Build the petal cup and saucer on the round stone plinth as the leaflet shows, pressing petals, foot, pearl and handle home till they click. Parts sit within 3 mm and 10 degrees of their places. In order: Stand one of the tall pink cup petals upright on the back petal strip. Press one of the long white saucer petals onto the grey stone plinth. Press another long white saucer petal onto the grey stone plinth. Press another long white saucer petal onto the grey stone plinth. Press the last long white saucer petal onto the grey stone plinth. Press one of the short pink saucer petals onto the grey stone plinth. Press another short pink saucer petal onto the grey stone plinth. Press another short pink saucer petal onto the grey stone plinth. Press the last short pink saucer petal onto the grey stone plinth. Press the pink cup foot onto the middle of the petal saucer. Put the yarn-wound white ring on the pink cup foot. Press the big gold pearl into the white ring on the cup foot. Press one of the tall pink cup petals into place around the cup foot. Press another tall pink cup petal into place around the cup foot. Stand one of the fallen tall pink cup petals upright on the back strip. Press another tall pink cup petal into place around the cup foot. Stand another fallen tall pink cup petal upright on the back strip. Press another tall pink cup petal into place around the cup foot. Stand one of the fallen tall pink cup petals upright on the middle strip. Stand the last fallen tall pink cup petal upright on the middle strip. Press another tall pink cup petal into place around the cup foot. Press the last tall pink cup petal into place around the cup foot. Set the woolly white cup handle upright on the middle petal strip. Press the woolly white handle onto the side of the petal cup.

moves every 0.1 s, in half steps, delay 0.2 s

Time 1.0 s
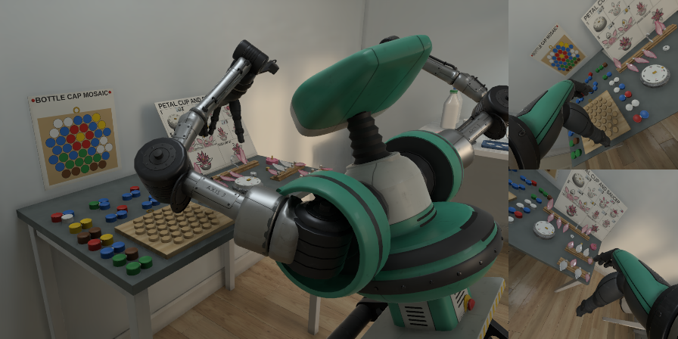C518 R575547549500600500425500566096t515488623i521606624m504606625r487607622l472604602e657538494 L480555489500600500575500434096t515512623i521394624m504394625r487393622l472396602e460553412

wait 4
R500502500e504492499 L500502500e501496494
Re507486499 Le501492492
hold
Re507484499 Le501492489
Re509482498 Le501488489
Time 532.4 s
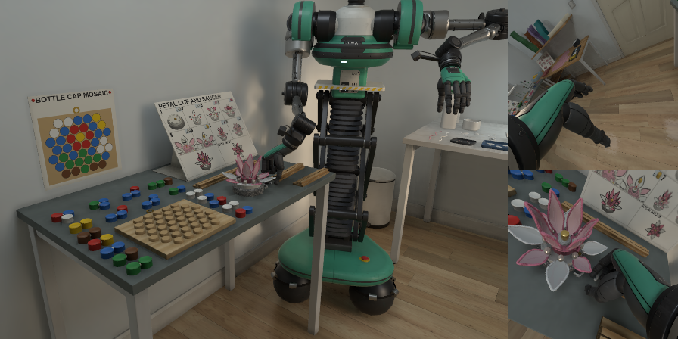C518 R515612557497597476420512559008t515530624i515562625m506543574r490540566l479539560e541548637 L648547545498599487519514597096t515512623i521394624m504394625r487393622l472396602e723481622

R500498500
Ri500502501
hold
hold
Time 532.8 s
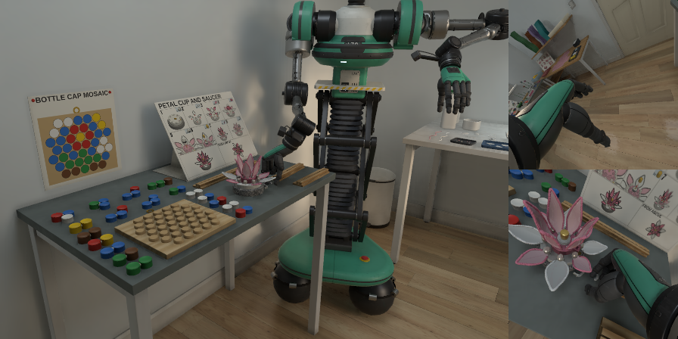C518 R515612557497597476420512559008t515530624i515563625m506543574r490540566l479539560e541548637 L648547545498599487519514597096t515512623i521394624m504394625r487393622l472396602e723481622

R500500500
hold
Ri499501500
hold
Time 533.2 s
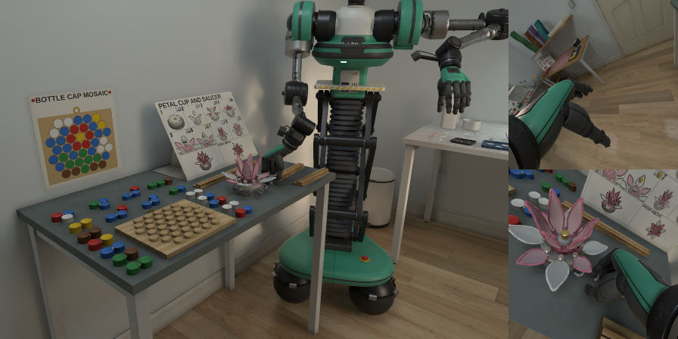C518 R515612557497597476420513559008t515530624i515563626m506543574r490540566l479539560e541548637 L648547545498599487519514597096t515512623i521394624m504394625r487393622l472396602e723481622

R503498500
R505498503
R512498505
R519500510
R525500511e499504511
R526500510e494504508
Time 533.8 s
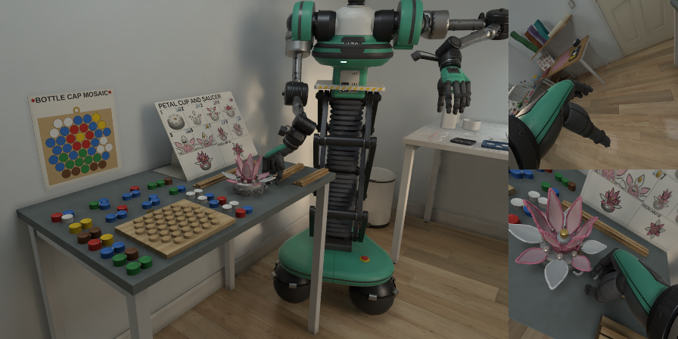C518 R517611558497597476420513559008t515530624i515563626m506543574r490540566l479539560e542548638 L648547545498599487519514597096t515512623i521394624m504394625r487393622l472396602e723481622

R525500502e497502503
R527500501
R527500498
R527500496
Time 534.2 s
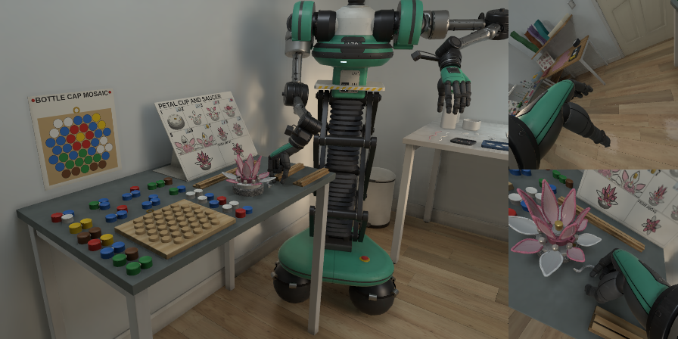C518 R522611559497597476420512559008t515530624i515563626m506543574r490540566l479539560e542549639 L648547545498599487519514597096t515512623i521394624m504394625r487393622l472396602e723481622

R522500495e499494493
R517500496e492496494
R509498498e491498495
R501496502
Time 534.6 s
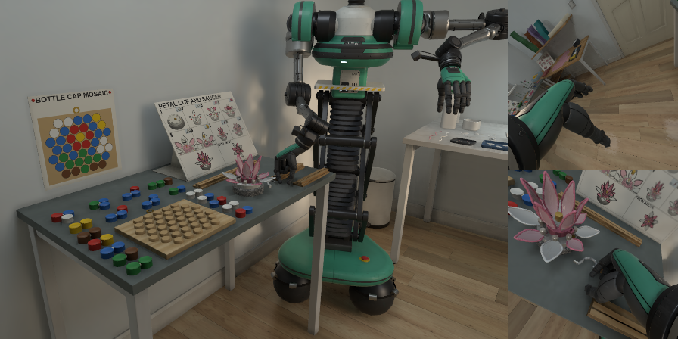C518 R527611558497597476420512559008t515530624i515563626m506543574r490540566l479539560e543548638 L648547545498599487519514597096t515512623i521394624m504394625r487393622l472396602e723481622

R496488501
R496480501
R501472504
R508466509
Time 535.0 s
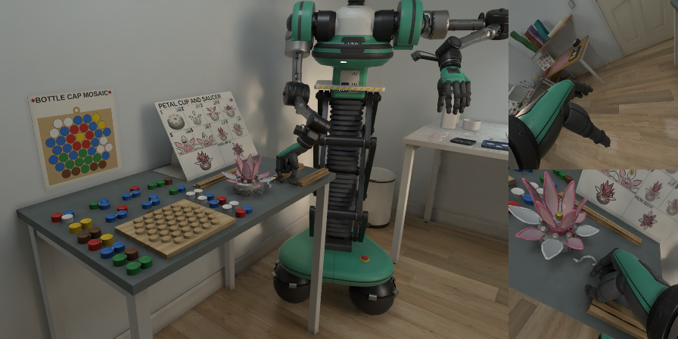C518 R527610558497597476420512559008t515530624i515563626m506543574r490540566l479539560e542549638 L648547545498599487519514597096t515512623i521394624m504394625r487393622l472396602e723481622

R510468512
R509476511
R506486508
hold
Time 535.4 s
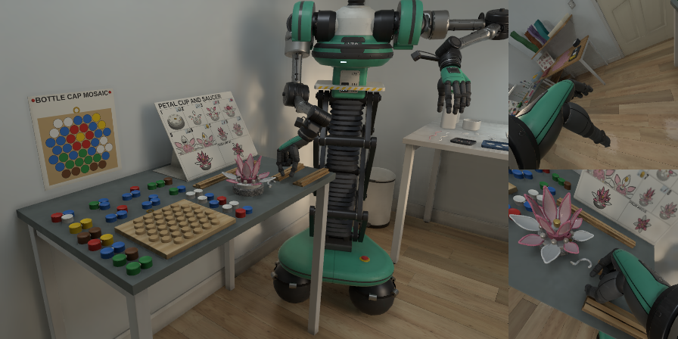C518 R528603560497597476420512559008t515530624i515563626m506543574r490540566l479539560e542550641 L648547545498599487519514597096t515512623i521394624m504394625r487393622l472396602e723481622

hold
hold
R494500502501498502500i500498499
R487502503501496502500t501505499i501494498m500500499r500500499l500500499
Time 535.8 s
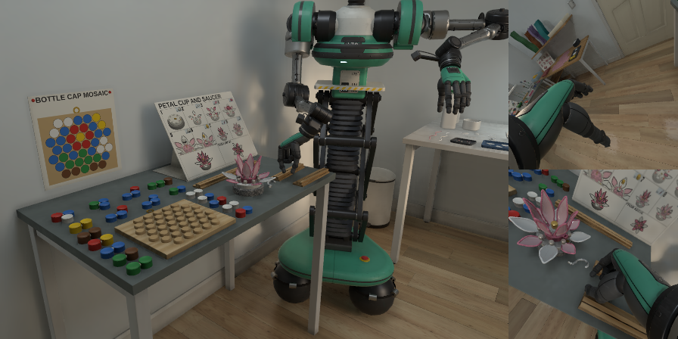C518 R529602560497597476420512559008t515530624i515563626m506543574r490540566l479539560e542550641 L648547545498599487519514597096t515512623i521394624m504394625r487393622l472396602e723481622

R479504507501494504500t500501500i500498500m499500500r500501500l500499500
R472504507502492506500t500502500i500499500
R456506513503486510500t501504499i501497499m500500498r500500499l501500499
R443506516503482513500t500500501i500501501m501500500r500499500l501500500
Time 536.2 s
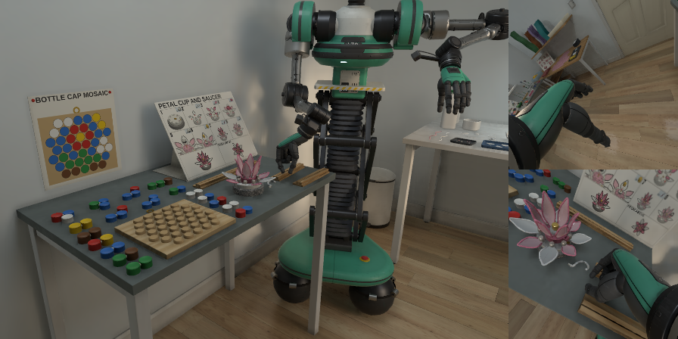C518 R526603561496597477418510557004t515532624i516560625m506543574r490540566l478539559e540550643 L648547545498599487519514597096t515512623i521394624m504394625r487393622l472396602e723481622

R446508516503484513500t500501500i500499500
R462508511502488509500t500504499i500496499m500500499r500500499l500500499
R478508505502492506500t500499500i500501500m500500501r500501500l500501500
R488508502
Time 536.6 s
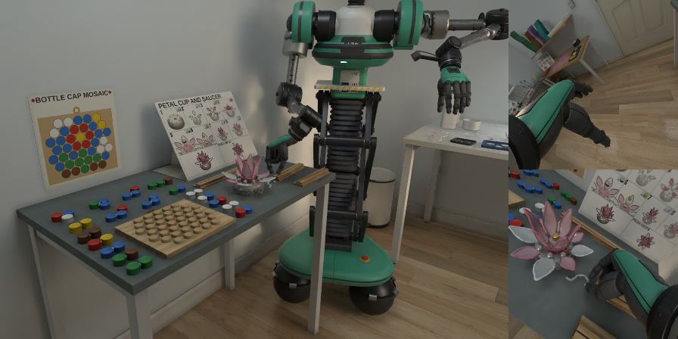C518 R515604564491597478412502548003t515533624i516560625m507543574r490540566l479539559e534551647 L648547545498599487519514597096t515512623i521394624m504394625r487393622l472396602e723481622

R493506501500498503500r500500501l500500501
R496504501
hold
R500502500
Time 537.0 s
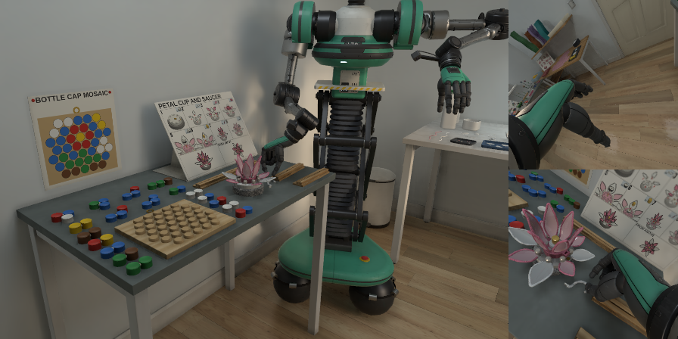C518 R513606564489597478411500545005t515532624i516561625m507543575r490540566l479539560e533551648 L648547545498599487519514597096t515512623i521394624m504394625r487393622l472396602e723481622

hold
hold
hold
hold
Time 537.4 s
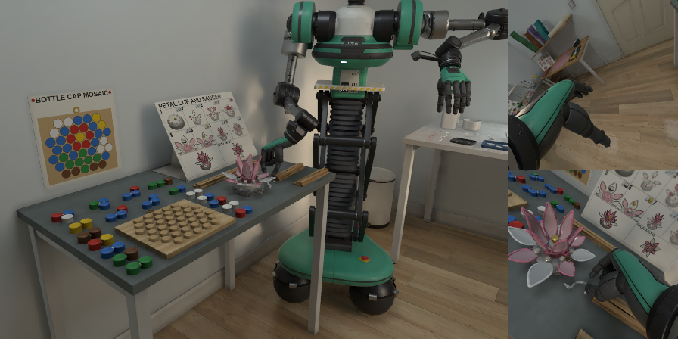C518 R513606564489597478411500545005t515532624i516561625m507543575r490540566l479539560e533551648 L648547545498599487519514597096t515512623i521394624m504394625r487393622l472396602e723481622

R497502497
R498506494500502500500
R496510493
R498510494500504500500
R498510494
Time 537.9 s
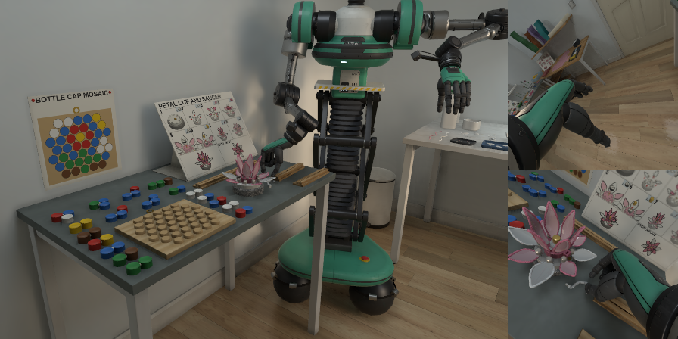C518 R513608563489597478411500546005t515532624i516561625m507543575r490540566l479539560e533551647 L648547545498599487519514597096t515512623i521394624m504394625r487393622l472396602e723481622

R499510496
R500510500
R501510502
R501510502
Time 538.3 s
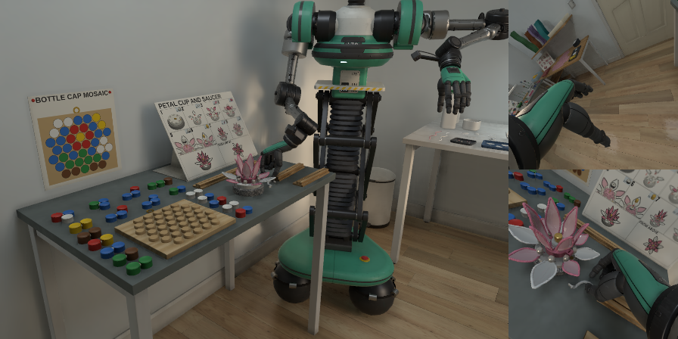C518 R512610563488597478412500547005t515532624i516561625m507543575r490540566l479539560e534550645 L648547545498599487519514597096t515512623i521394624m504394625r487393622l472396602e723481622

R500510500
R500510500
R500508500
R500500500
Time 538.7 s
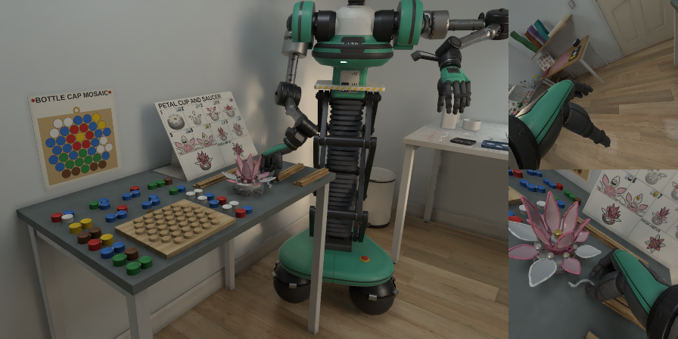C518 R512612563488597478412500547005t515533624i516561625m507543575r490540566l479539560e534550645 L648547545498599487519514597096t515512623i521394624m504394625r487393622l472396602e723481622

hold
Rt500499501
hold
hold
hold
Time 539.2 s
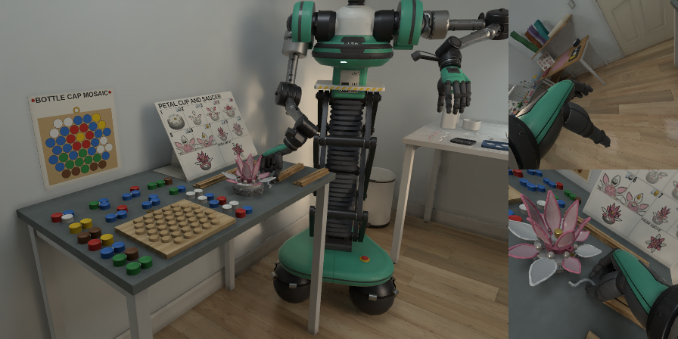C518 R512612563489597478412500547005t515533625i516561625m507543575r490540566l479539560e534550645 L648547545498599487519514597096t515512623i521394624m504394625r487393622l472396602e723481622

hold
R499500498
R499498498502502499500t500503500i500498500
Rt500505500i500496500
R500500500i500496500
Rt500503499i500498499
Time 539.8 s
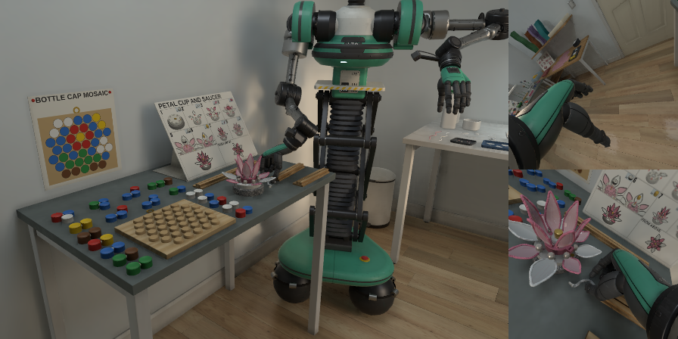C518 R512612563489597479412500548003t515533625i516560625m507543575r490540566l479539560e534550644 L648547545498599487519514597096t515512623i521394624m504394625r487393622l472396602e723481622

Rt500503499i500498499m500500498r500500499l500500499
Ri500499500m499500500r500500499l501500500
Rm500500499l500500499
Rm500500499r500500499
Rm500500498r500500498l500500498
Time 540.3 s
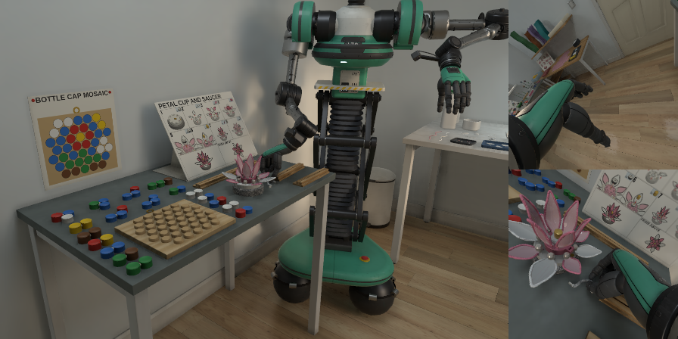C518 R512612563489597479412500548000t515539624i516556625m506543574r490540565l479539559e534550644 L648547545498599487519514597096t515512623i521394624m504394625r487393622l472396602e723481622

R504498499500506500500
R509498498500512500500
R513498494500518500500m500500499
R516498492502524499500
R519500492502530499500
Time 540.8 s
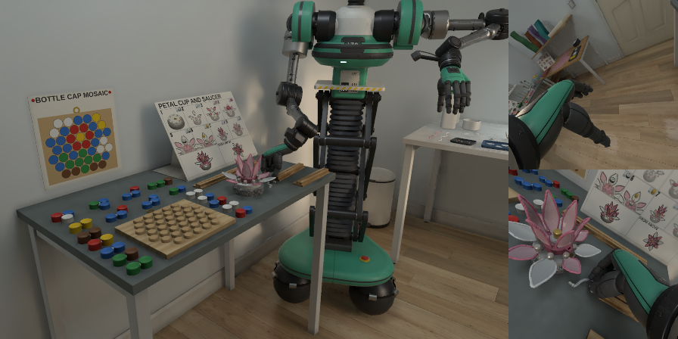C518 R514612562488597480416500554000t515539624i516556625m506544572r490540564l479539557e536549642 L648547545498599487519514597096t515512623i521394624m504394625r487393622l472396602e723481622

R522500492502534499500
R523500494502534499500e517474452
R522498492500532497500e507472452
R518498493502528499500e501472457
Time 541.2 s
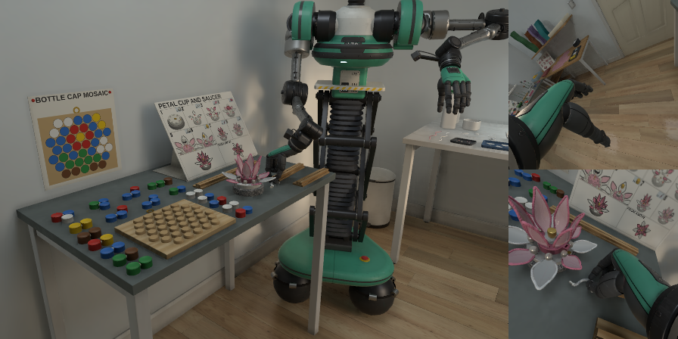C518 R518612561485598484428500569000t515539624i516556625m506544571r490540563l479539557e542545632 L648547545498599487519514597096t515512623i521394624m504394625r487393622l472396602e723481622

R516498494502524499500e501474463
R510500497502518499500e498480473
R507500496500510497500e499486483
Re498492491
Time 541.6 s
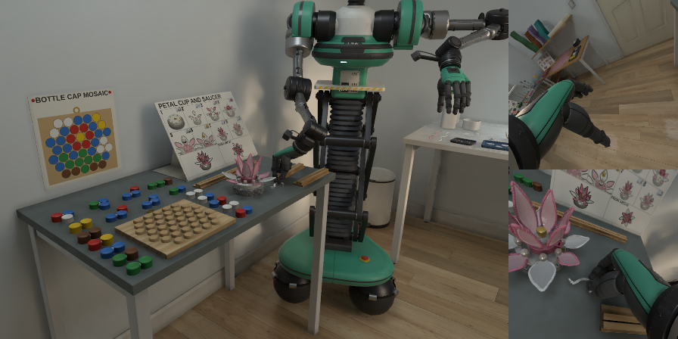C518 R522612560482598488442500582000t515539624i516556625m506544571r490540563l479539557e542540625 L648547545498599487519514597096t515512623i521394624m504394625r487393622l472396602e723481622

R500498500500502500500
Rt500499500i500501500
Rt500497500i500503500m500500502r500500502l500500501
Rt500495500i500504500l500500502
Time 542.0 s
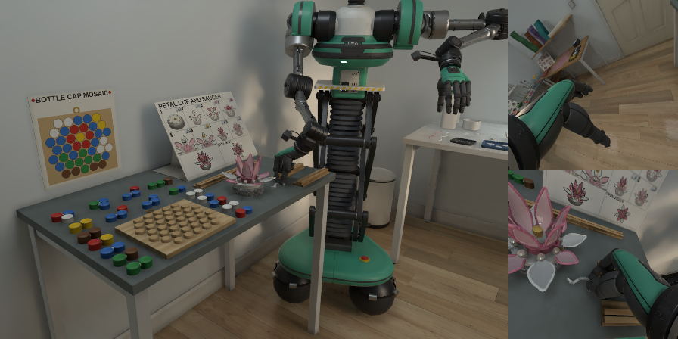C518 R522612560483598489445500584000t515539624i516556625m506544571r490540563l479539557e542539623 L648547545498599487519514597096t515512623i521394624m504394625r487393622l472396602e723481622

Rt500495501m500500502
Rm500500501r500500501
Rm500500501
R500494500
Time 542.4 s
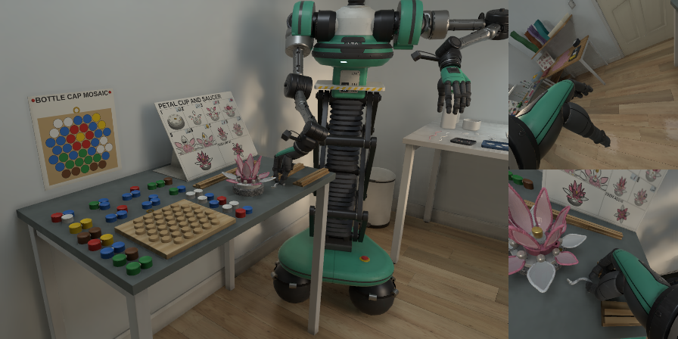C518 R522612560483598489445500584002t515534624i516559625m506544574r490540565l478539559e542539624 L648547545498599487519514597096t515512623i521394624m504394625r487393622l472396602e723481622

R500486500
R501478502
R501470502e485508510
R501466502e485506510
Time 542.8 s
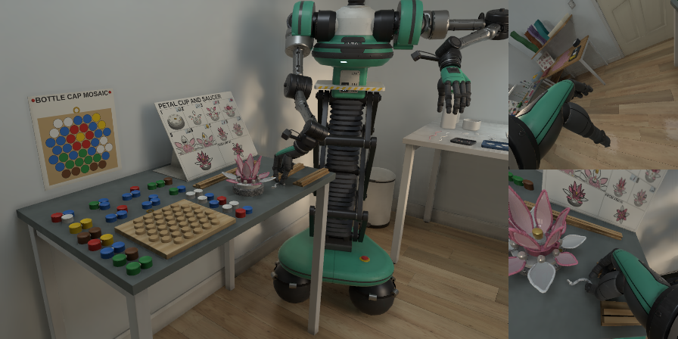C518 R522610560483598489445500584003t515533625i516560625m506544574r490540566l478539559e541540625 L648547545498599487519514597096t515512623i521394624m504394625r487393622l472396602e723481622

R500468500
R500474500
R500482500
R500490500
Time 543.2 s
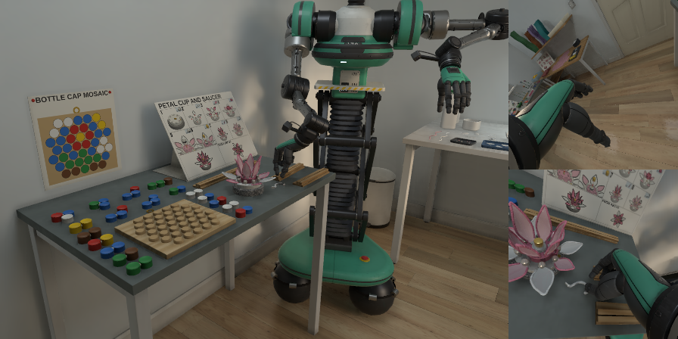C518 R522603560483598489445500584003t515533625i516560625m506544574r490540566l478539559e539541626 L648547545498599487519514597096t515512623i521394624m504394625r487393622l472396602e723481622

hold
hold
R500492500t500498499i499503500
R502482499t500496499i499505500e514504504
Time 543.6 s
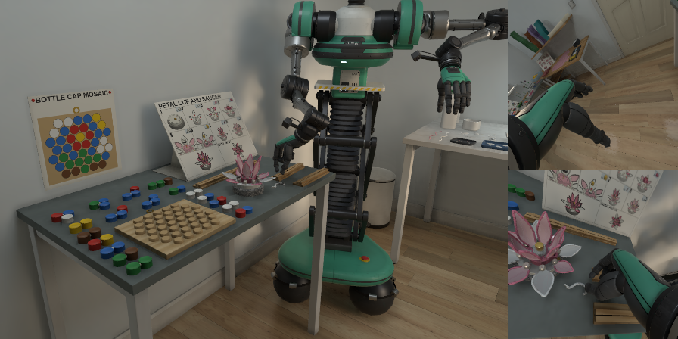C518 R522602560483598489445500584003t515533625i516560625m506544574r490540566l478539559e539541626 L648547545498599487519514597096t515512623i521394624m504394625r487393622l472396602e723481622

R502470499t500496500e549510509
R503464503500498500500e565512513
R500462510503488500500e555516522
R500464513503476500500e534518532
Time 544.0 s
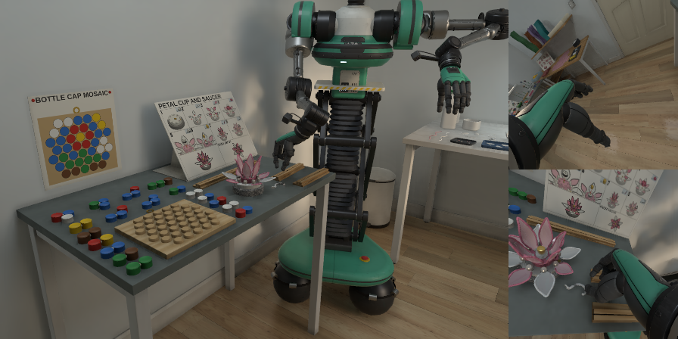C518 R523596560484598488444501583010t515529624i515564625m506544574r490540566l478539559e546543628 L648547545498599487519514597096t515512623i521394624m504394625r487393622l472396602e723481622

R500468516504464499500e512524542
R501468514507454499500e491528549
R501468517507444499500e469530554
R504468517509436498500e455528558
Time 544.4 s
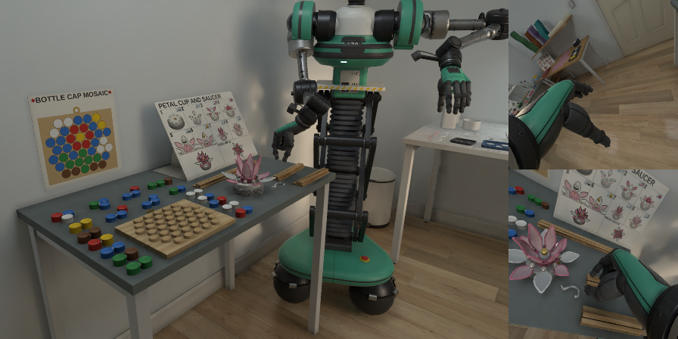C518 R523589563488599488424499564010t515529625i515564625m506544574r490540566l478539559e549547636 L648547545498599487519514597096t515512623i521394624m504394625r487393622l472396602e723481622

R504466517510432500500
R504470517511434501500
R504470517510434502500
R504470517508434501500
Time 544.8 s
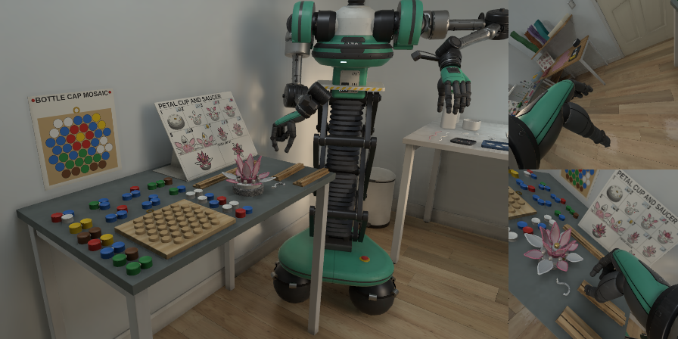C518 R523583566494599489404497528010t515529625i515564625m506544574r490540566l478539559e540552647 L648547545498599487519514597096t515512623i521394624m504394625r487393622l472396602e723481622

R504468517508434501500
R504468517508434504500e439496548
R502468519507434505500e434492546
R502468519507436505500e436488545
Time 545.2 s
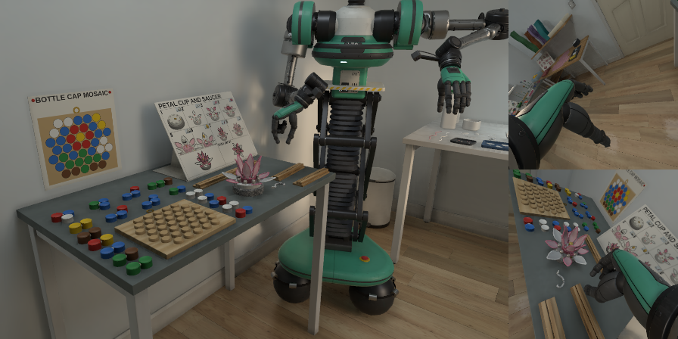C518 R524576569497600493402495481010t515529625i515564625m506544574r490540566l478539559e529553658 L648547545497599487519514597096t515512623i521394624m504394625r487393622l472396602e723481622

R504470517507442505500e445486540
R504472515505450503500
R502478512503462503500
R502482509501474502500
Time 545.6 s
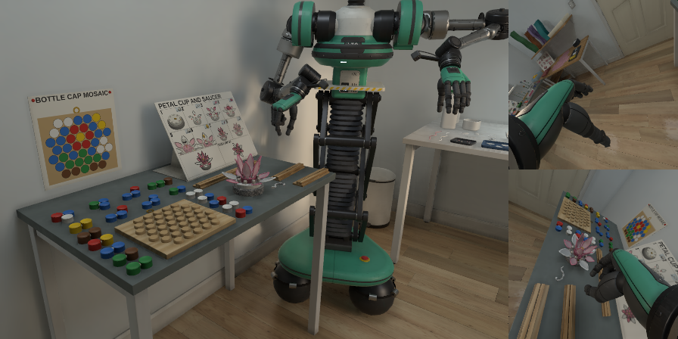C518 R524570573495600495418494443010t515529625i515564625m506544574r490540566l478539559e518550666 L648547545498599487519514597096t515512623i521394624m504394625r487393622l472396602e723481622

R502488506501484502500
R500492503501490502500
hold
hold
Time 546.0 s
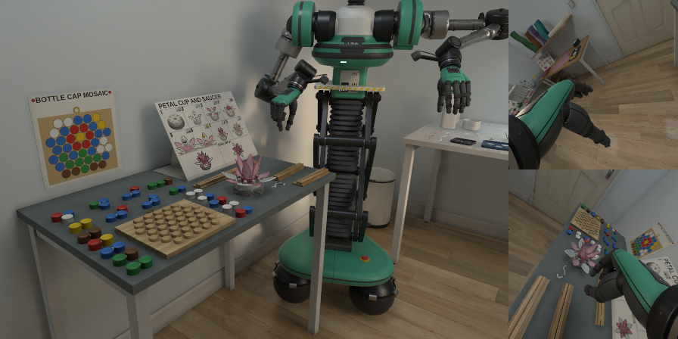C518 R525567574495600496427493432010t515529625i515564625m506544574r490540566l478539559e514548668 L648547545498599487519514597096t515512623i521394624m504394625r487393622l472396602e723481622

hold
B500501498
B501505493
B501511485
B502518476
B503524468
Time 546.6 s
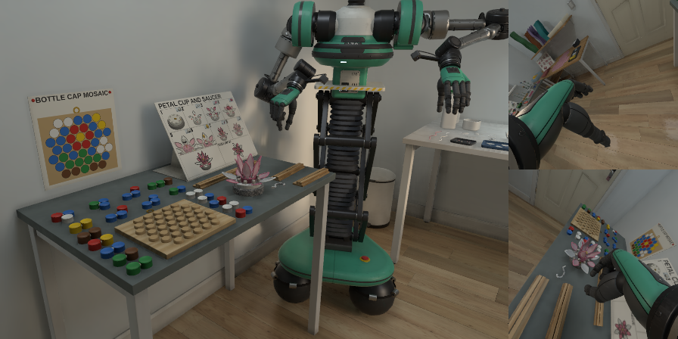C518 R524567575495600496427493432010t515529625i515564625m506544574r490540566l478539559e516548670 L647547545498599486520514597096t515512623i521394624m504394625r487393622l472396602e724481619

B505529460
B505534452
B506540445
B507545439
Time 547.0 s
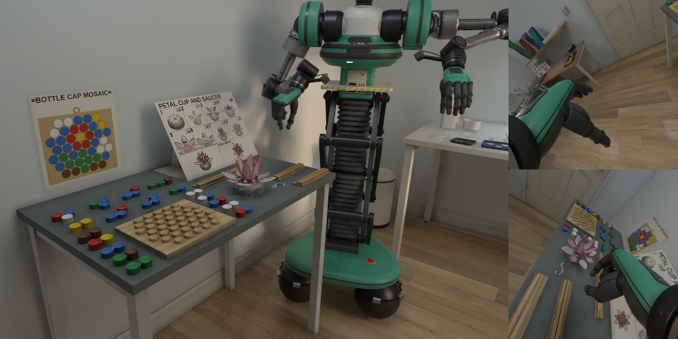C518 R526567580494600496419493441010t515529625i515564625m506544574r490540566l478539559e527548674 L645547535496599487531514594096t515512623i521394624m504394625r487393622l472396602e729481602

B509549433
B510552427
B510556422
B511558419
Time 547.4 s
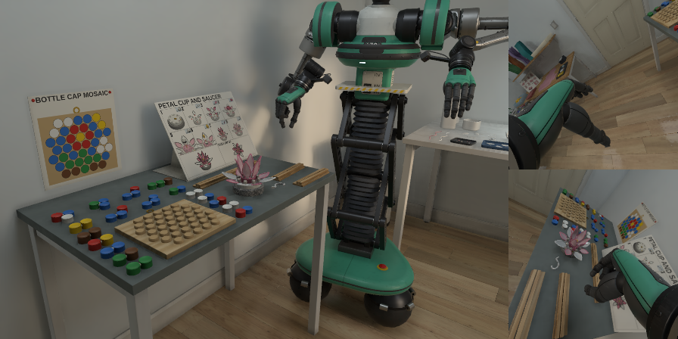C518 R530567586494600497411493455010t515529625i515564625m506544574r490540566l478539559e549548680 L640547523494599488546514588096t515512623i521394624m504394625r487393622l472396602e734481570

B512561416
B512562413
B512563412
B512564411
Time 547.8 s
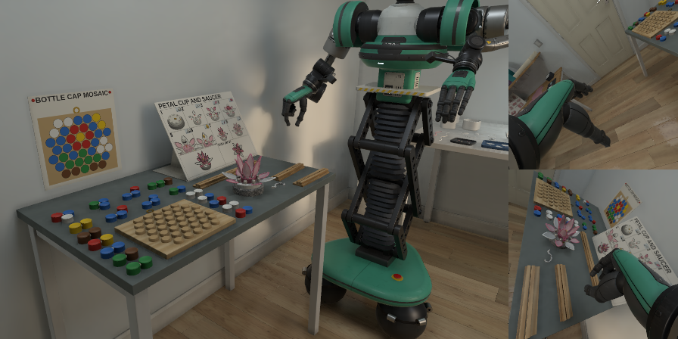C518 R536567593493600499403493477010t515529625i515564625m506544574r490540566l478539559e577548680 L629547507491599489565514575096t515512623i521394624m504394625r487393622l472396602e731481531

B512564412
B512563413
B512561415
B511560417
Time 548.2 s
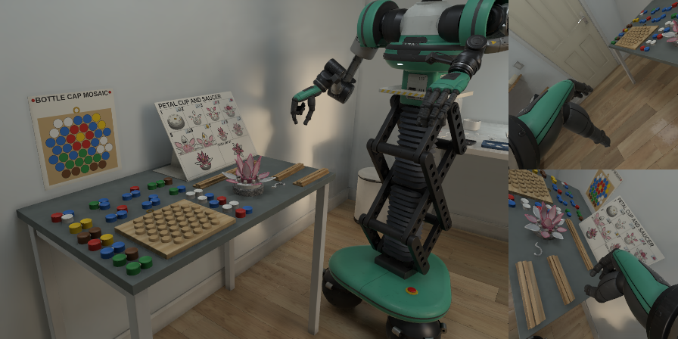C518 R546567600493600501400493505010t515529625i515564625m506544574r490540566l478539559e606548674 L611547491489599492583514554096t515512623i521394624m504394625r487393622l472396602e718481491

B510557421
B510554425
B509550430
B508546436
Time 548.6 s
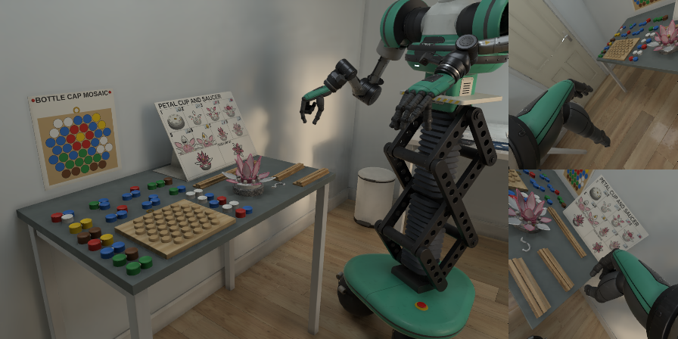C518 R554567603493600502403493525010t515529625i515564625m506544574r490540566l478539559e630548662 L595547483487599495592514536096t515512623i521394624m504394625r487393622l472396602e698481458

B507541443
B506537449
B505532457
B504526464
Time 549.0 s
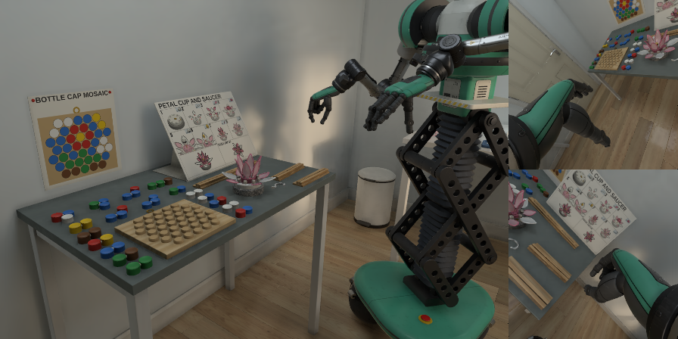C518 R561567605494600504410493543010t515529625i515564625m506544574r490540566l478539559e645548650 L579547479487599498597514518096t515512623i521394624m504394625r487393622l472396602e678481438

B503519473
B501513481
B501508490
B502505496
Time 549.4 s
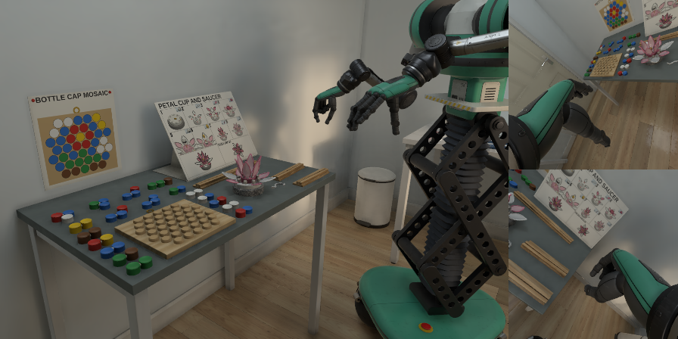C518 R565567605494600504414493550010t515529625i515564625m506544574r490540566l478539559e652548643 L573547478487599499599514510096t515512623i521394624m504394625r487393622l472396602e667481429

R501500502 B505507500
B511515500
B518524500
B524532500
